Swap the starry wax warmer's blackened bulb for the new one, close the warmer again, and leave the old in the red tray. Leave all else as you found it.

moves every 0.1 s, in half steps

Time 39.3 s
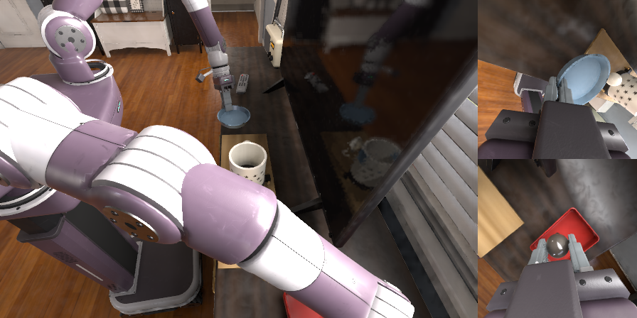C548 R544634279512595527591500458039e480545284 L489638442517591462537459417007e451525445

R498500499500502500497
R498496501500502500497
hold
R498498501
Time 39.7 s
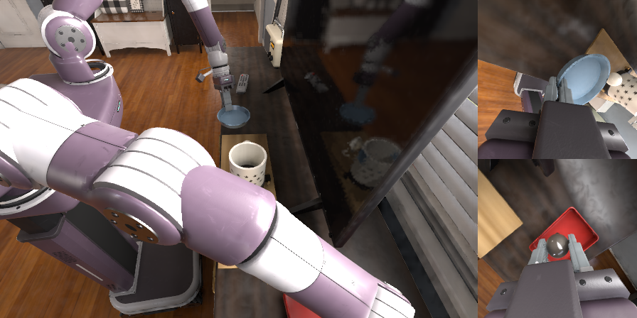C548 R544634279513595527590500457039e480545284 L489638442517591462537459417007e451525445

hold
hold
hold
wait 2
R495496503
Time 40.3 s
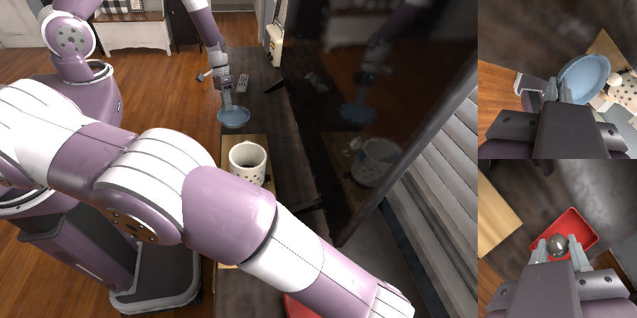C548 R544634279513595527590500457039e480545284 L489638442517591462537459417007e451525445

hold
R498498501
hold
hold
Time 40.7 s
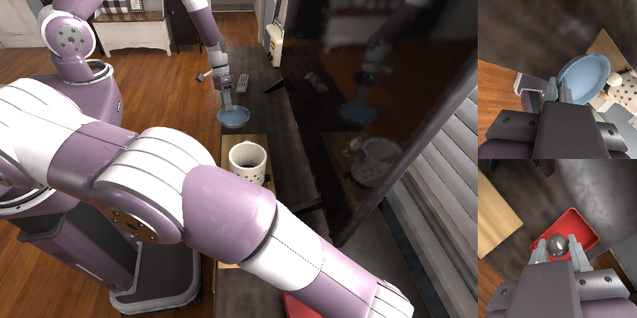C548 R544634279512595527590500457039e480545284 L489638442517591462537459417007e451525445

R499514502
R501530502
R506542502
R506544500
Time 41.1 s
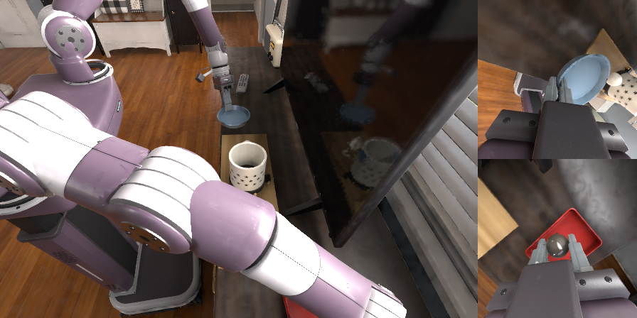C548 R545641279512595527590501457039e481551284 L489638442517591462537459417007e451525445

R502540501e502542501
R497530497
R490520489
R487516480498500499508
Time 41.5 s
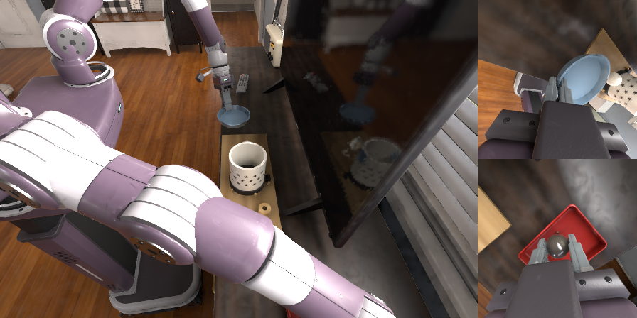C548 R545647278513595527590500457040e481558284 L489638442517591462537459417007e451525445

R487522478
R489524480500500500500
R488520482
R489516487500500500514
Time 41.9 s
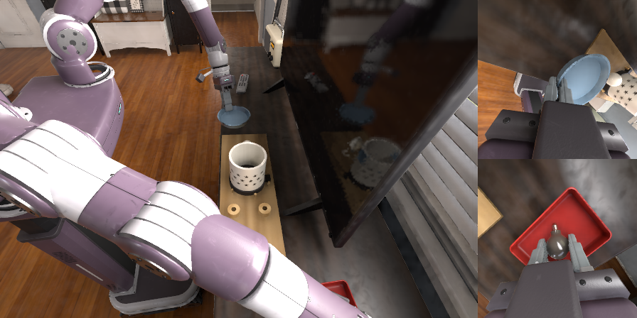C548 R543651273513595527590500457053e480562281 L489638442517591462537459417007e451525445

R491508494
hold
hold
hold
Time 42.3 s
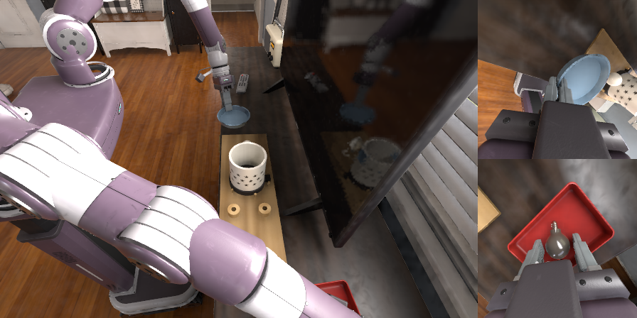C548 R542652273513595527590500457054e479564281 L489638442517591462537459417007e451525445

hold
R497478497
R495456495498500501505
R490428499496498501500
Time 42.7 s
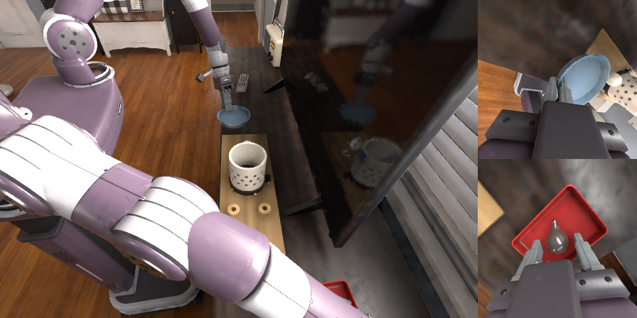C548 R542647272512596526590500457059e479559281 L489638442517591462537459417007e451525445

R482414514495498503500
R476414543493498502500
R475426572493498502500
R472434590495498505500
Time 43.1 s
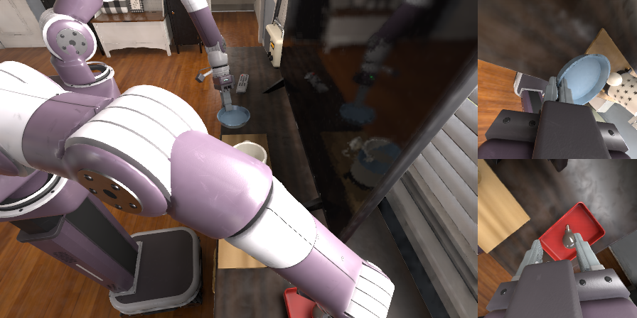C548 R538630283511597521591499458059e479535286 L489638442517591462537459417007e451525445

R471438596495498505500
R470440598495498505500
R470444600495498505500
R467456603495498505500
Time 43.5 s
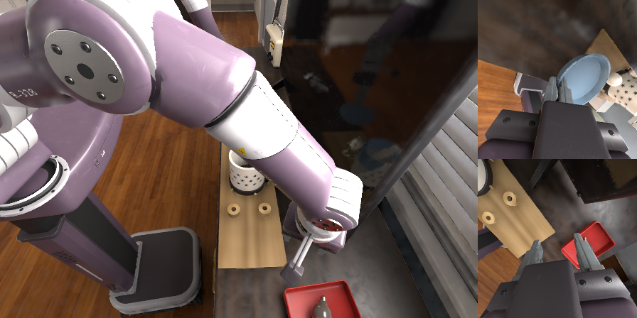C548 R532618303509598517591499459059e475519300 L489638442517591462537459417007e451525445

R464470604495498503504
R463484602497498503500
R463492602497498505500
R462498606495498505500
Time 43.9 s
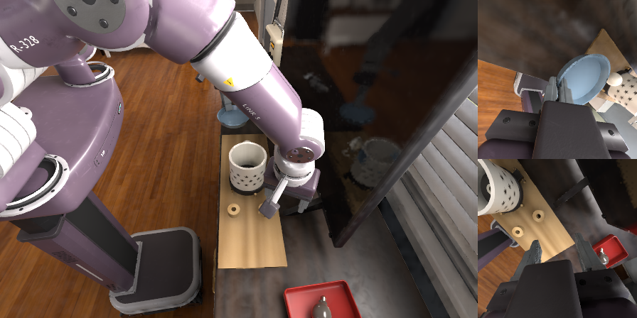C548 R525616325506599513592499460063e471511313 L489638442517591462537459417007e451525445

R465500609495498503500
R464500613495498503500
R466498615495498503500
R466496613495498503500
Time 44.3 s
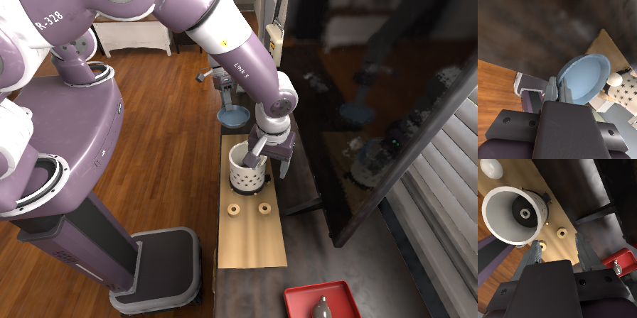C548 R518616349504600508592499462063e468510328 L489638442517591462537459417007e451525445

R465496609497498503500
R463500610497498503500
R464504613495498503504
R467504611495498503500
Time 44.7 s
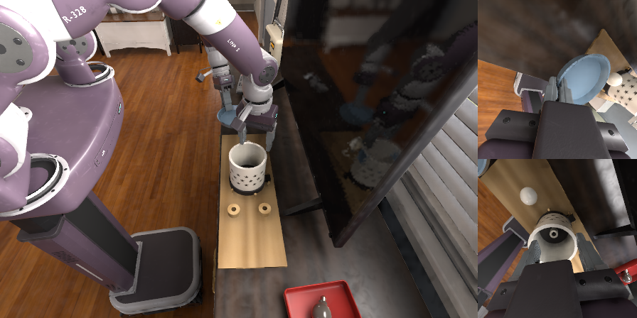C548 R511616373502600503593499463067e464512343 L489638442517591462537459417007e451525445

R472506606495498503500
R476512593497500503500
R480522577497500503500
R484540554
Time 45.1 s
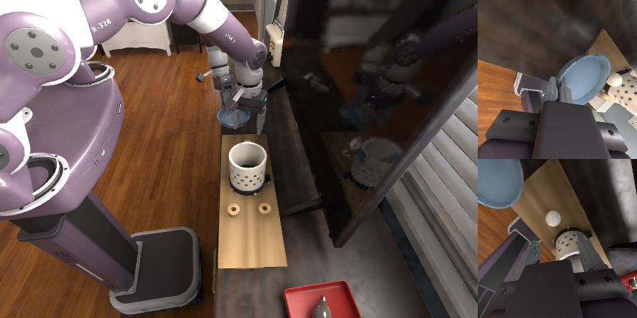C548 R506619390500600500593500463067e462520356 L489638443517591462537459417007e451525445

R489554534500498500503
R494550515
R499536504502500499497
R501518498
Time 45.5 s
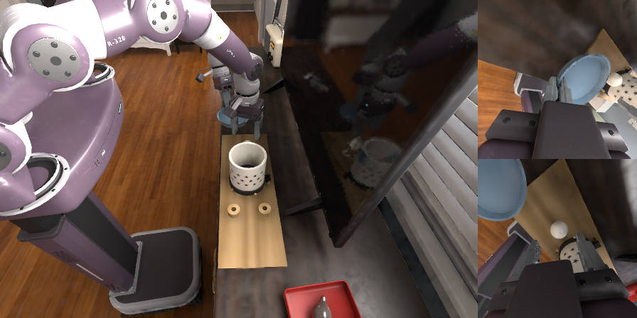C548 R505629395500600500593500464067e463528360 L489638442517591462537459417007e451525445

hold
hold
R497498497
hold
R499498498500500500503
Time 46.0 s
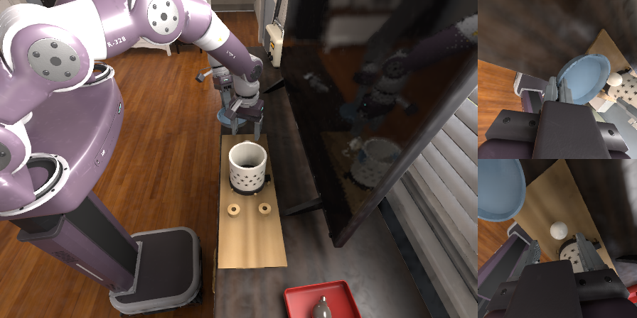C548 R505630395500600500593500464069e463529360 L489638442517591462537458417007e451525445

hold
R499498498500500500497
hold
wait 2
R497498495
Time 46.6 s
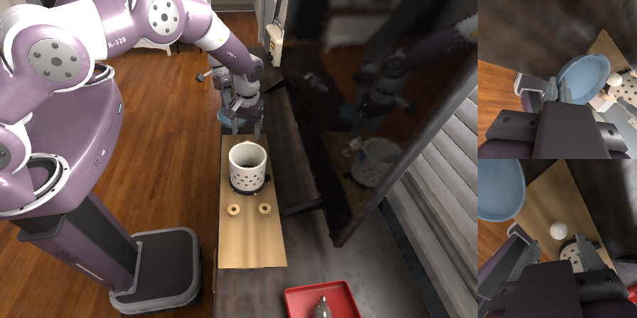C548 R505630395500600500593500464067e463529360 L489638442517591462537459417007e451525445

R498498493
R497498495500500500503
hold
R499498498500500500497
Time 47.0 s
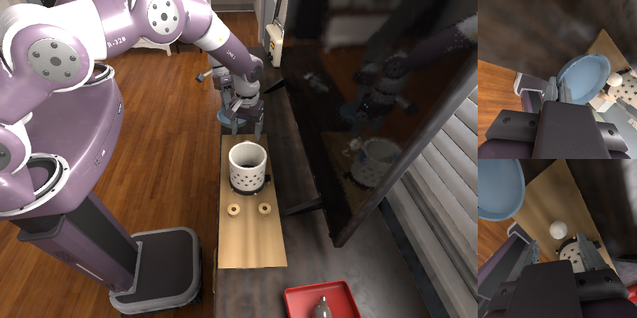C548 R505630395500600500593500464070e463529360 L489638442517591462537459417007e451525445

hold
hold
hold
hold
R501516498500500500497
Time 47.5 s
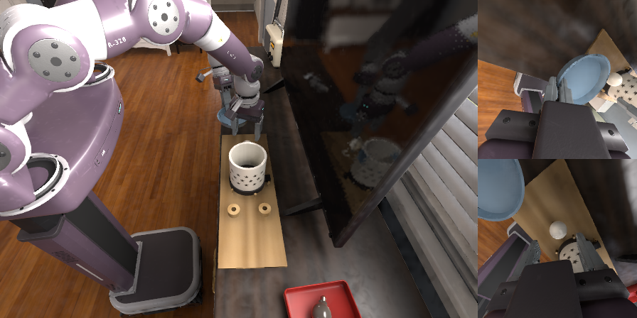C548 R505630395500600500593500464067e463529360 L489638442517591462537459417007e451525445

R502534499
R503542497500500500497
R502538499
R499534498502500499497
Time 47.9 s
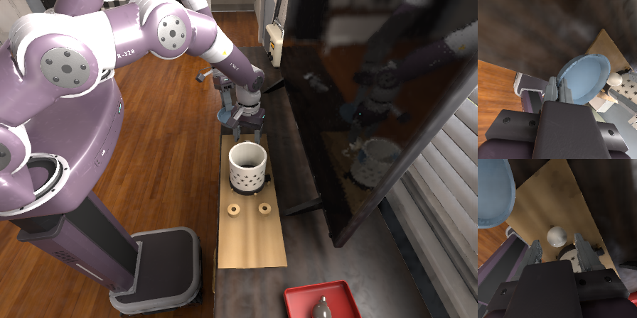C548 R506638395499600499593500464061e465536361 L489638442517591462537459417007e451525445

R497530497
R495526497501500498497
R497522497
R499512498500500500497
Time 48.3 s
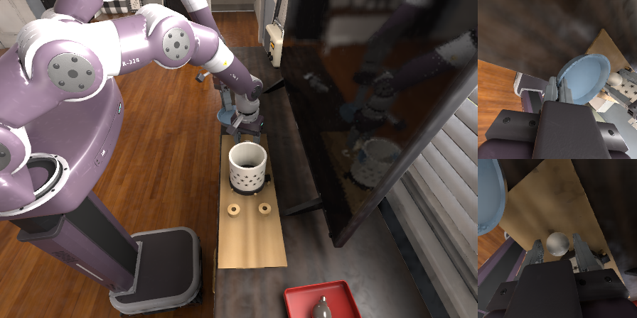C548 R506644395500600500593500464055e466540361 L489638442517591462537459417007e451525445

hold
hold
R499498498500500500497
hold
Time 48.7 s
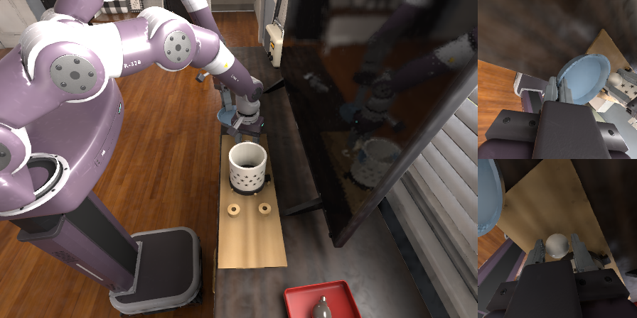C548 R506645395500600500593500464049e466541361 L489638442517591462537459417007e451525445

R497498497501500498497
hold
R499498498500500500497
R499498498
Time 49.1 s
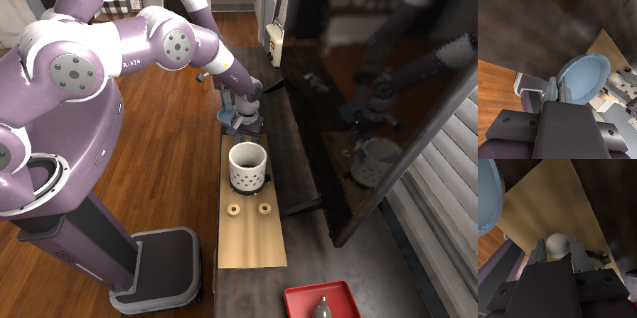C548 R506645395500600500593500464043e466541362 L489638442517591462537458417007e451525445

R499498498502500501497
hold
R497498497500500500497
hold
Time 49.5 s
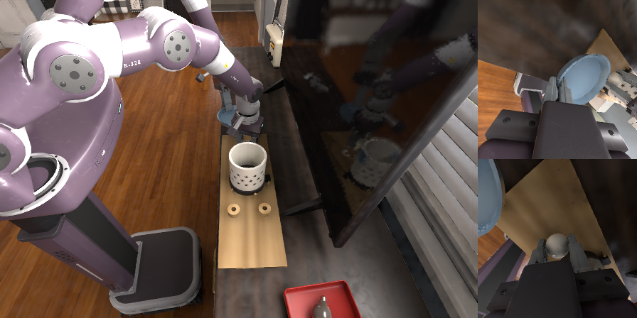C548 R506645395500600500593500464039e466541361 L489638442517591462537459417007e451525445

R497498497500500500497
hold
hold
R499480498
R499460498
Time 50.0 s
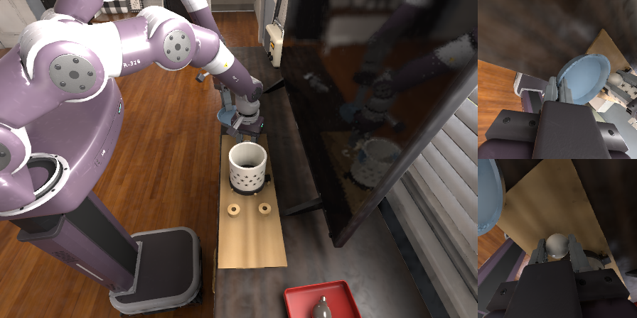C548 R506644395500600500593500464039e466540361 L489638442517591462537459417007e451525445

R499440498500492500500
R499426496500482500500
R497410495500472500500
R495402495500466500500
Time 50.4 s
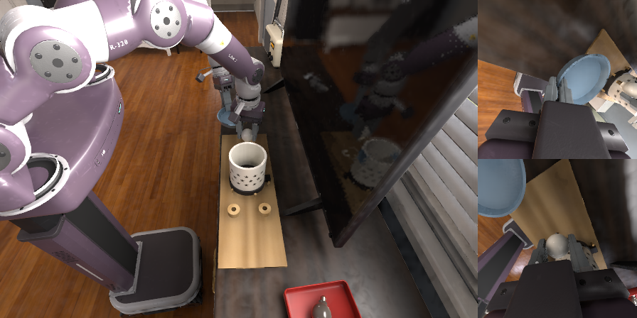C548 R506629394500600500597500475039e464528359 L489638442517591462537458417007e451525445

R499404489500462500500
R501414480499462502500
R503436457498462501500
R501460434498462499500
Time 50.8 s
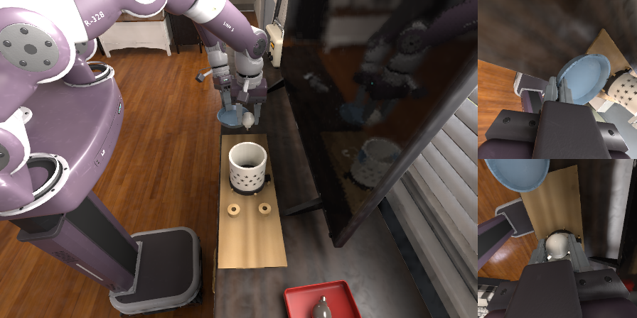C548 R507612390500600500600500502039e461516354 L489638442517591462537458417007e451525445

R496482412500462500500
R495494401500462500500
R496506406500464500500
R497518418498470501500
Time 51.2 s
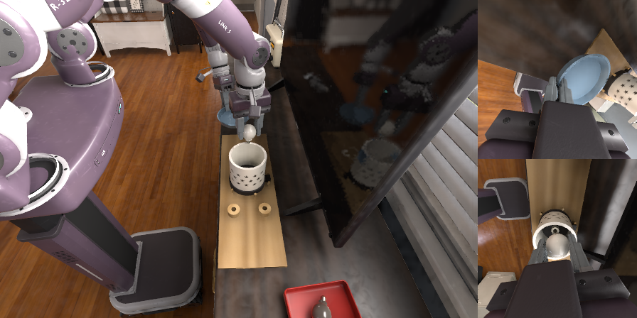C548 R506610372501600501596499529039e460508344 L489638442517591462537458417007e451525445

R497540450498482501500
R499558479
R500564494
R501556498
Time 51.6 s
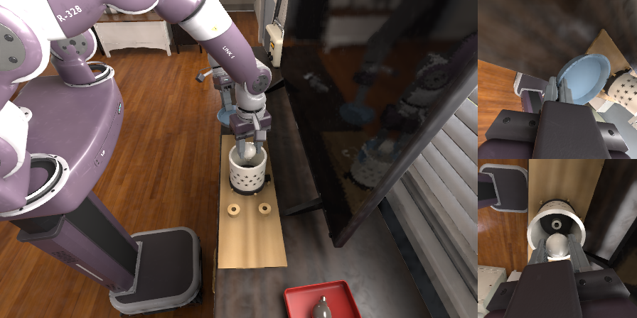C548 R506621365499600500593501537039e464513343 L489638442517591462537459417007e451525445

R498544499
R494534498
R497518497
hold
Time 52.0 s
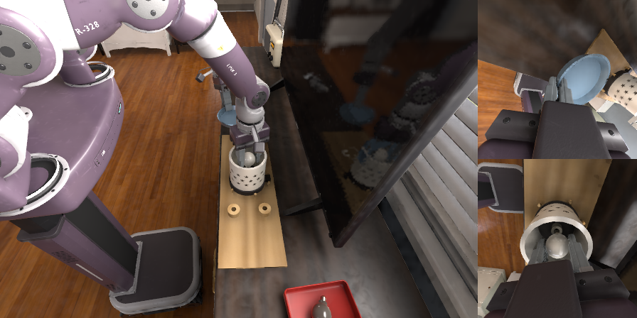C548 R506629365500600500593500537039e466518344 L489638442517591462537459417007e451525445

hold
hold
R496500499
R494504498
R494506498
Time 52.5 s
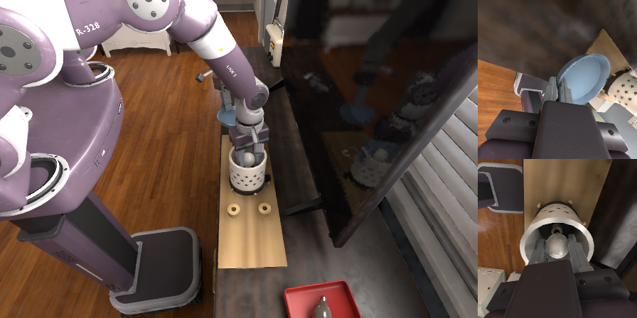C548 R506630365500600500593500537039e466518344 L489638442517591462537459417007e451525445

R494508498
R496510499
R496510499
R497510497
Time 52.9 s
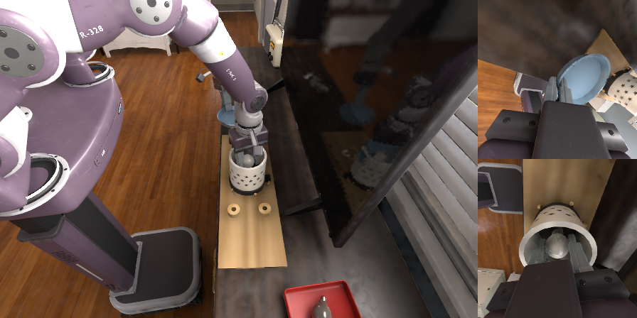C548 R505632366500600500593500537039e467520345 L489638442517591462537459417007e451525445

R497510497
R497508497
R495510497
R494508498
